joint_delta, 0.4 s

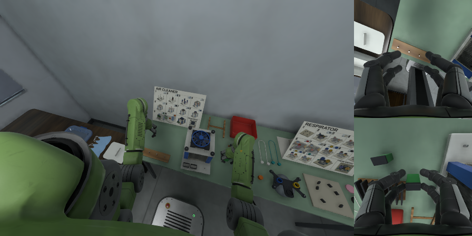R joints 2 -9 38 69 139 120 40, 474 -211 89, 0 0 -100, -12 99 0, 29, tips 18 -22 147, 18 22 147, -18 24 148, -18 -24 147. L joints 19 -24 71 64 124 142 -143, 437 322 210, 0 0 -100, 37 -93 0, 51, tips 18 33 147, 18 -33 147, -18 -33 147, -18 33 146. Torso joints 847. Base. Head 17 52. Camera 105 23 887, 59 18 -79, 30 -96 0

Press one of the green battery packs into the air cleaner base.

R500501501499499502499501t500500500i500500501m500494498r500506498 L500500500500500500500499t500500500i500500500m500500500r500500500
